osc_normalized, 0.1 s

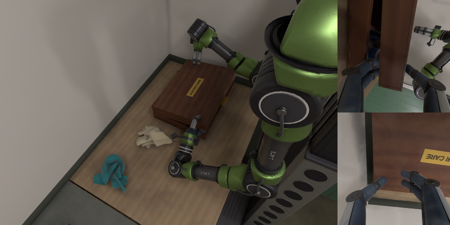R 490 -326 163, 1 0 -100, -22 97 -1, 30, tips 0 -24 146, 12 23 147, -12 23 147. L 328 2 102, 7 -98 -20, 14 -19 97, 44, tips 0 31 145, 12 -31 146, -12 -29 147. Base. Camera 114 593 983, 33 -52 -79, -87 -49 -3

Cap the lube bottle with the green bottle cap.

[0.107, -0.020, -0.017, 0.001, 0.005, -0.033, 0.52, 0.000, 0.000, 0.000, 0.000, 0.000, 0.000, 0.000, 0.000, 0.000, 0.002, 0.000, -0.001, 0.000, 0.000, 0.000, 0.54, 0.000, 0.000, 0.000, 0.000, 0.000, 0.000, 0.000, 0.000, 0.000, 0.000, 0.000, 0.000]
